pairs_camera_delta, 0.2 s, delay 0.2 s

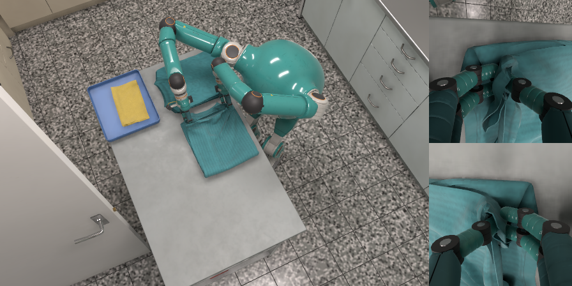R -124 -106 1960, 19 73 66, -37 -57 73, 0, tips 0 -7 143, 12 8 145, -12 7 145. L 65 -184 1994, 19 73 66, 37 57 -73, 1, tips 0 9 144, 12 -9 145, -12 -8 145. Base. Camera 1794, -1 -40 -92

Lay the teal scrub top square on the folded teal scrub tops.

R: position x=-2 y=-7 z=+2 rotation rx=+4.2 ry=-1.9 rz=+0.8 thumb thumb_x=+0 thumb_y=-2 thumb_z=+0 index index_x=+0 index_y=+2 index_z=+0 middle middle_x=+0 middle_y=+3 middle_z=+0 | L: position x=-3 y=-7 z=+3 rotation rx=+4.3 ry=-1.7 rz=+0.7 grip=-1 thumb thumb_x=+0 thumb_y=-7 thumb_z=-3 index index_x=+0 index_y=+5 index_z=-2 middle middle_x=+0 middle_y=+5 middle_z=-2 | base forward=+0 left=+0 turn_left=+0.0
